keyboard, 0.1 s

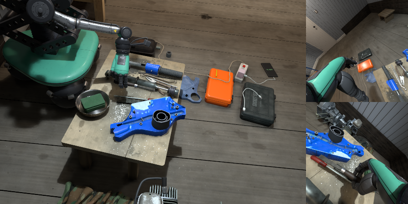R -64 837 876, 2 100 5, -10 5 -99, 17, tips 15 32 124, 24 63 125, 6 63 125, -10 43 56, -22 42 51. L 90 503 1139, 0 100 0, -100 0 8, 96, tips 15 12 123, 21 -106 124, 4 -106 125, -13 -107 122, -28 -104 102. Camera 929, 6 74 67, 100 -8 0

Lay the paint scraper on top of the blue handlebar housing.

R> d14 f1 s15 i1 q4 x15
